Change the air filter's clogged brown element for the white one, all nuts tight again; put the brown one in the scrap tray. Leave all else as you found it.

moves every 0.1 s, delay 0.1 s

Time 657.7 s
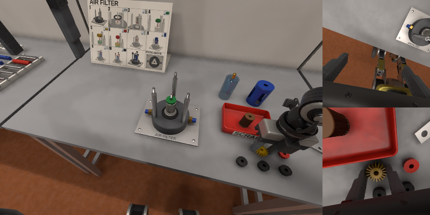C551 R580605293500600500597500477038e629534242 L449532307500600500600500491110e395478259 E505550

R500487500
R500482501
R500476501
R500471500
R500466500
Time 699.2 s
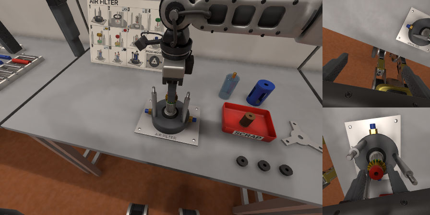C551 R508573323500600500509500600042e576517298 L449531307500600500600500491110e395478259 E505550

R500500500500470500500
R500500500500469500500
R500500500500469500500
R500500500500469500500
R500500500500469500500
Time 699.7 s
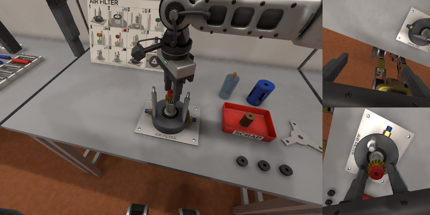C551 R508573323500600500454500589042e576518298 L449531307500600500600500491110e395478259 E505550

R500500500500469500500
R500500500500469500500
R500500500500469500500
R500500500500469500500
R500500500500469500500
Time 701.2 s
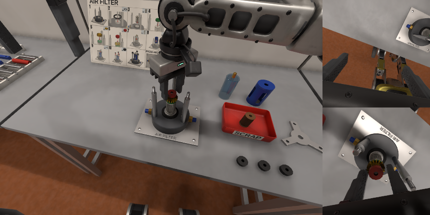C551 R508573323501600500421501439042e576522299 L449531307500600500600500491110e395478259 E505550

R500500500500469500500
R500500500500469500500
R500500500500469500500
R500500501500469500500
R501500501500473500500
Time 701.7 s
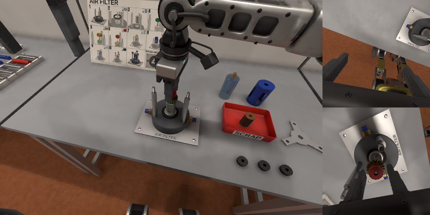C551 R508573323501600500467501406042e576523299 L449531307500600500600500491110e395478259 E505550

R501500500500485500500
hold
hold
hold
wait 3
R500500500500500500496
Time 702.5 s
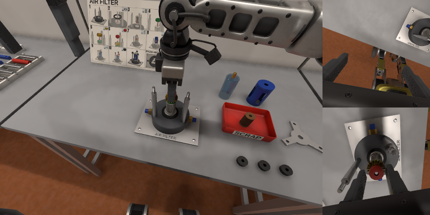C551 R508573323501600501485501401042e576523299 L449531307500600500600500491110e395478259 E505550

hold
R500500500500500500496
hold
R500500500500500500496
hold
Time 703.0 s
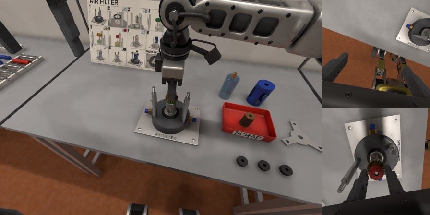C551 R508573323501600501485501401030e576523299 L449531307500600500600500491110e395478259 E505550

R500500500500500500496
hold
R500500500500500500496
hold
R500500500500500500496
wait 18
R500500500500506500500
R500500500500522500500
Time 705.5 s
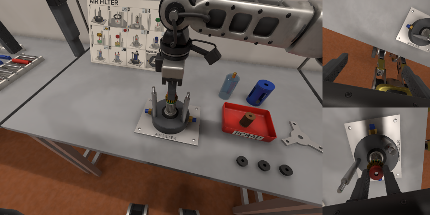C551 R508573323500600500484501401027e576523299 L449531307500600500600500491110e395478259 E505550

R500500500500535500500
R500500500500539500500
R500500500500540500500
R500500500500540500500
R500500500500540500500
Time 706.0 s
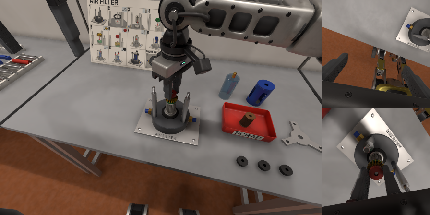C551 R508573323501600500428500431027e576522299 L449531307500600500600500491110e395478259 E505550

R500500500500540500500
R500500500500540500500
R500500500500540500500
R500500500500541500500
R500500500500541500500
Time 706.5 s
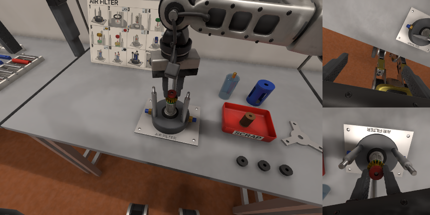C551 R508573323500600500400500498027e576522299 L449531307500600500600500491110e395478259 E505550

R500500500500540500500
R500500500500540500500
R500500500500540500500
R500500500500540500500
R500500500500540500500
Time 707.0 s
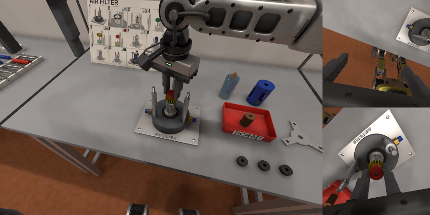C551 R508574323500600499425500567027e576521299 L449531307500600500600500491110e395478259 E505550

R500500500500540500500
R500500500500540500500
R500500500500540500500
R500500500500541500500
R500500500500534500500
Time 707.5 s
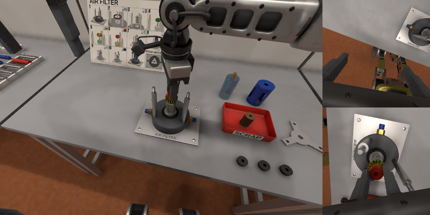C551 R508574323500600500490500600027e576520299 L449531307500600500600500491110e395478259 E505550

R500500500500519500500
hold
hold
R500500500500500500515
hold
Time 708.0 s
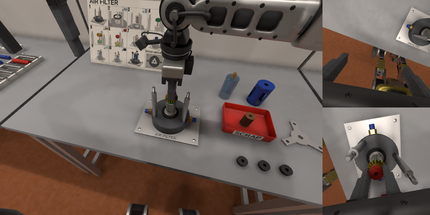C551 R508574323500600500515500599033e576519299 L449531307500600500600500491110e395478259 E505550

hold
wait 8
R500500500500495500500
R500500500500483500500
R500500500500473500500
R500500500500470500500
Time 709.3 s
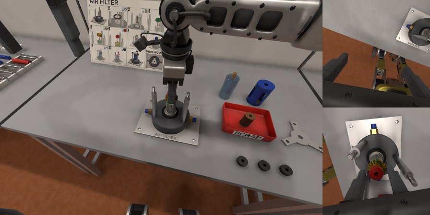C551 R508574323500600500504500600042e576519299 L449531307500600500600500491110e395478259 E505550

R500500500500469500500
R500500500500469500500
R500500500500469500500
R500500500500469500500
R500500500500469500500
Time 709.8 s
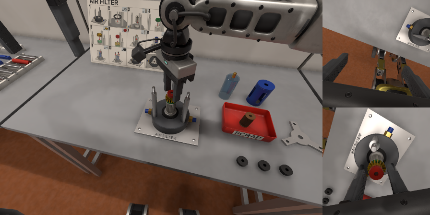C551 R508574323500600499449501586042e576521299 L449531307500600500600500491110e395478259 E505550

R500500500500469500500
R500500500500469500500
R500500500500469500500
R500500500500469500500
R500500500500469500500
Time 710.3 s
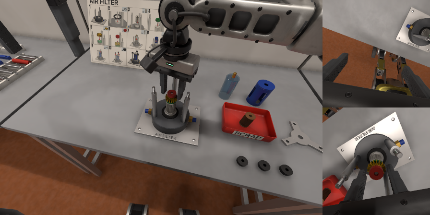C551 R508574323500600499410501544042e576522299 L449531307500600500600500491110e395478259 E505550

R500500500500469500500
R501500500500469500500
R501500500500469500500
R500500500500469500500
R500500500500469500500
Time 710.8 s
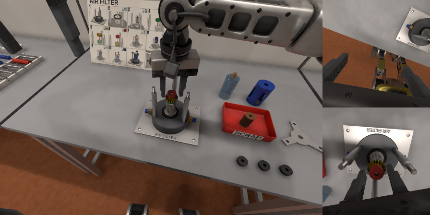C551 R508574323501600499401501487042e576523299 L449531307500600500600500491110e395478259 E505550

R500500500500469500500
R500500500500469500500
R500500501500469500500
R500500500500468500500
R500500500500469500500
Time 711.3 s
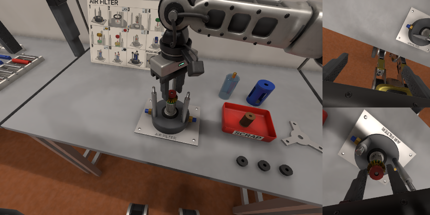C551 R508574323501600500424501435042e576523299 L449531307500600500600500491110e395478259 E505550

R500500500500469500500
R500500500500469500500
R500500500500469500500
R500500500500474500500
R500500500500486500500
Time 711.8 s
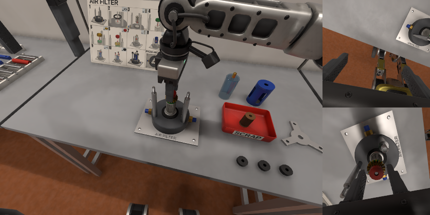C551 R508573323501600501472501404042e576524299 L449531307500600500600500491110e395478259 E505550

hold
hold
R500500500500500500500
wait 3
R500500500500500500496
hold
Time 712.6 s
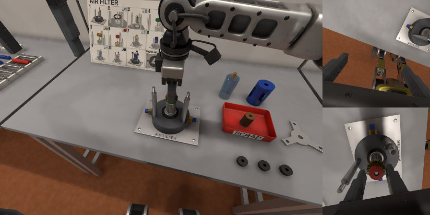C551 R508574323501600501485501401042e576524299 L449531307500600500600500491110e395478259 E505550

R500500500500500500496
hold
R500500500500500500496
hold
R499500500500500500496
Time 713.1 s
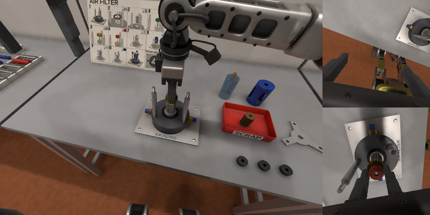C551 R508574323501600501485501401030e576524299 L449531307500600500600500491110e395478259 E505550

hold
R500500500500500500496
hold
R500500500500500501496
hold
R500500500500500500500
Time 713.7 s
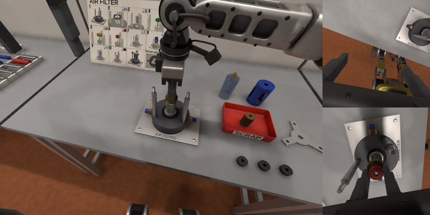C551 R508574323500600501485501401027e576524299 L449531307500600500600500491110e395478259 E505550

hold
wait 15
R500500500500506500500
R500500500500521500500
R500500500500535500500
R499500500500540500500
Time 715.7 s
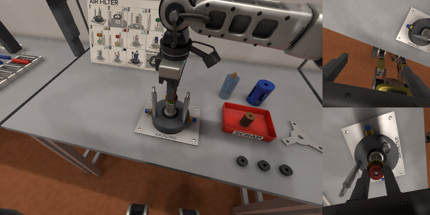C551 R508574323501600501465501406027e576524299 L449531307500600500600500491110e395478259 E505550

R499500500500540500500
R499500500500540500500
R500500500500540500500
R500500500500540500500
R500500500500540500500
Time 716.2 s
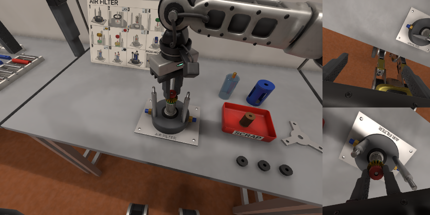C551 R508574323501600500411501455027e576524299 L449531307500600500600500491110e395478259 E505550

R500500500500540500500
R500500500500540500500
R500500500500540500500
R500500500500541500500
R500500500500541500500
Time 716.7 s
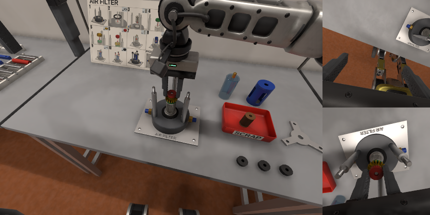C551 R508574323501600499404501528027e576523299 L449531307500600500600500491110e395478259 E505550

R500500500500540500500
R500500500500540500500
R500500500500540500500
R500500500500540500500
R500500500500540500500
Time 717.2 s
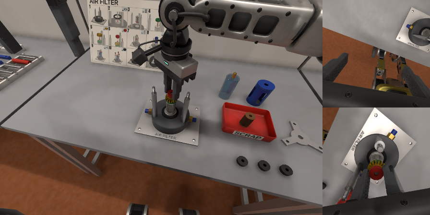C551 R508574323500600499442501582027e576522299 L449531307500600500600500491110e395478259 E505550

R500500500500540500500
R500500500500540500500
R500500500500533500500
R500500500500517500500
R500500500500505500500
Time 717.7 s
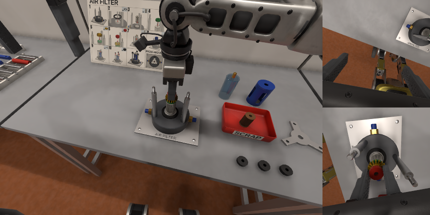C551 R508574323500600499509501600027e576521299 L449531307500600500600500491110e395478259 E505550

hold
hold
R500500500500500500515
hold
hold
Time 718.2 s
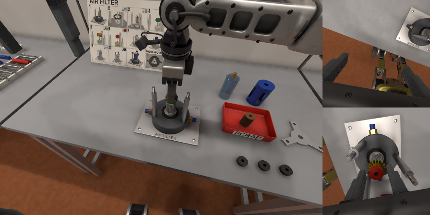C551 R508574323499600499514501599042e576521299 L449531307500600500600500491110e395478259 E505550

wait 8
R500500500500495500500
R500500500500483500500
R500500500500473500500
R500500500500470500500
R500500500500469500500
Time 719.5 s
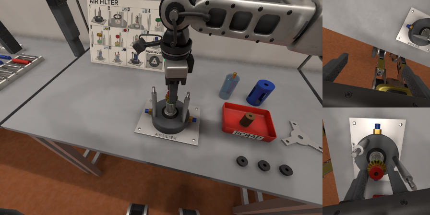C551 R508574323500600499491501600042e576522299 L449531307500600500600500491110e395478259 E505550

R500500500500469500500
R500500500500469500500
R501500500500469500500
R501500500500469500500
R500500500500469500500
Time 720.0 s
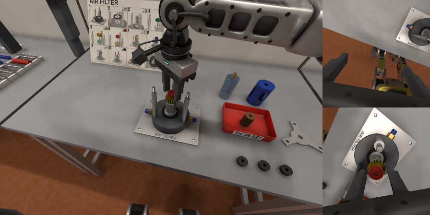C551 R508574323500600499438501579042e576523299 L449531307500600500600500491110e395478259 E505550

R500500500500469500500
R500500500500469500500
R500500500500469500500
R500500500500469500500
R500500500500469500500
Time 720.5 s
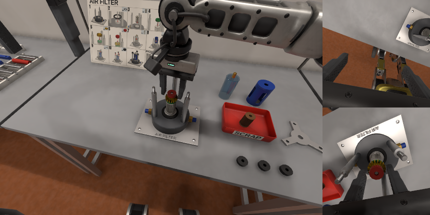C551 R508574323501600499407501537042e576523299 L449531307500600500600500491110e395478259 E505550

R500500500500469500500
R499500500500469500500
R499500500500469500500
R500500500500469500500
R501500500500469500500
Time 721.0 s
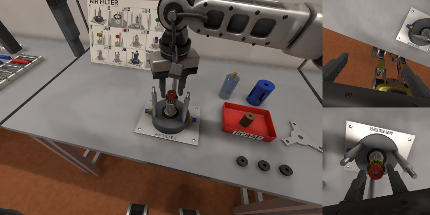C551 R508574323501600500403501475042e575524299 L449531307500600500600500491110e395478259 E505550

R501500500500469500500
R500500500500469500500
R500500500500469500500
R500500500500469500500
R500500500500469500500
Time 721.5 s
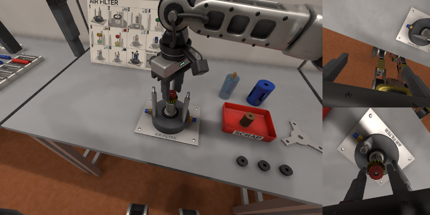C551 R508574323501600500433501426042e576524299 L449531307500600500600500491110e395478259 E505550

R500500500500469500500
R500500500500469500500
R500500500500473500500
R500500500500485500500
hold
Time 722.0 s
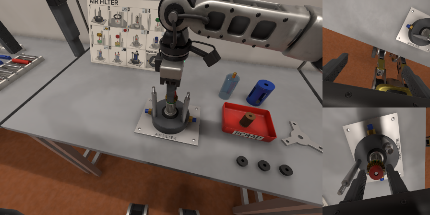C551 R508574323501600501483501402042e576525299 L449531307500600500600500491110e395478259 E505550

hold
hold
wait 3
R500500500500500500496
hold
R500500500500500500496
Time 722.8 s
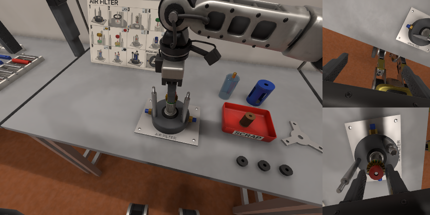C551 R508574323501600501486501401042e576525299 L449531307500600500600500491110e395478259 E505550

hold
R500500500500500500496
hold
R500500500500500500496
hold
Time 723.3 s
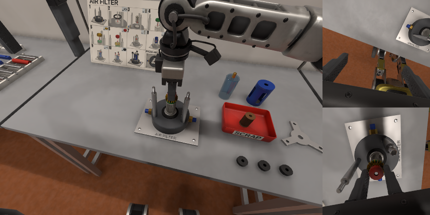C551 R508574323501600501486501401030e576525299 L449531307500600500600500491110e395478259 E505550

R500500500500500500496
hold
R500500500500500500496
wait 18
R500500500500506500500
R500500500500522500500
R500500500500535500500
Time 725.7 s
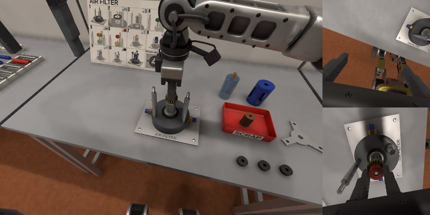C551 R508574323501600501479501402027e576525299 L449531307500600500600500491110e395478259 E505550

R500500500500539500500
R500500500500540500500
R500500500500540500500
R500500500500540500500
R500500500500540500500
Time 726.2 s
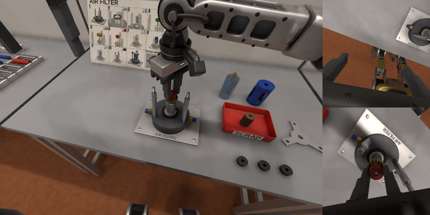C551 R508574323501600500419501441027e575525299 L449531307500600500600500491110e395478259 E505550

R500500500500540500500
R500500500500540500500
R500500500501541500500
R500500501501541500500
R500500501500540500500
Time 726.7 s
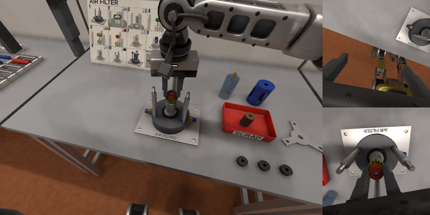C551 R508574323501600500400501505027e575524299 L449531307500600500600500491110e395478259 E505550

R500500500500540500500
R500500500500540500500
R500500500500540500500
R500500501500540500500
R500500501500540500500
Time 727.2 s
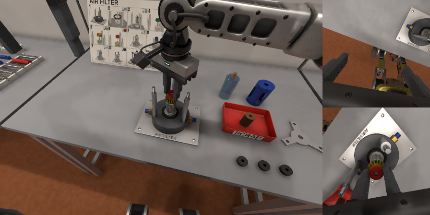C551 R508574323501600499430501571027e576524299 L449531307500600500600500491110e395478259 E505550

R500500501500540500500
R500500500500541500500
R500500500500541500500
R500500500500534500500
R500500500500518500500
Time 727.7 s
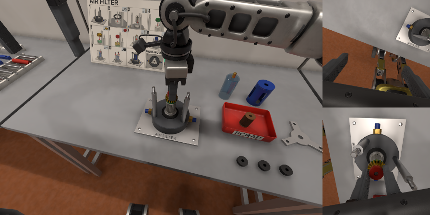C551 R508574323500600499504501600027e576523299 L449531307500600500600500491110e395478259 E505550

hold
hold
R500500500500500500515
hold
hold
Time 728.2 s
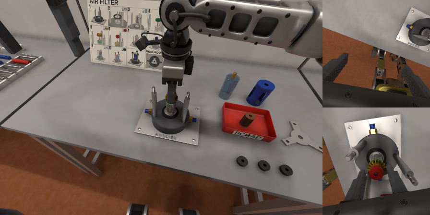C551 R508574323500600499514501599042e576523299 L449531307500600500600500491110e395478259 E505550

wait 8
R500500500500495500500
R500500500500483500500
R500500500500473500500
R500500500500470500500
R500500500500469500500
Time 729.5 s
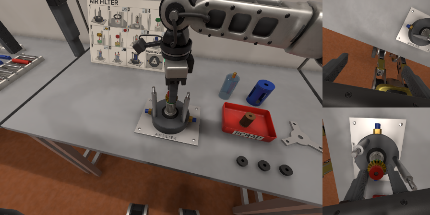C551 R508574323500600499491501600042e576523299 L449531307500600500600500491110e395478259 E505550

R500500500500469500500
R500500500500469500500
R500500500500469500500
R500500500500469500500
R500500500500469500500
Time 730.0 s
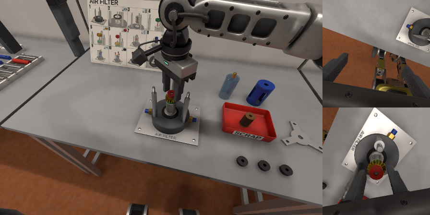C551 R508574323500600499443501582042e576524299 L449531307500600500600500491110e395478259 E505550

R500500500500469500500
R501500500500469500500
R501500500500469500500
R500500500500469500500
R499500500500469500500
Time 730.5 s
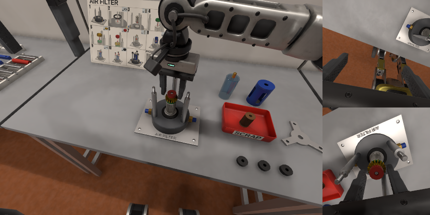C551 R508574323501600499407501537042e576524299 L449531307500600500600500491110e395478259 E505550

R500500500500469500500
R500500500500469500500
R500500500500469500500
R500500500500469500500
R500500500500469500500
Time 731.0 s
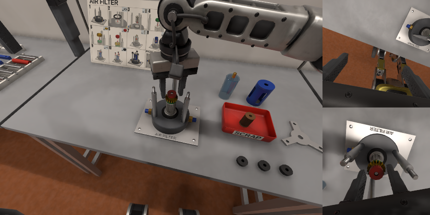C551 R508574323501600500403501474042e575525299 L449531307500600500600500491110e395478259 E505550

R501500500500469500500
R500500500500469500500
R500500500500469500500
R500500500500469500500
R500500500500469500500
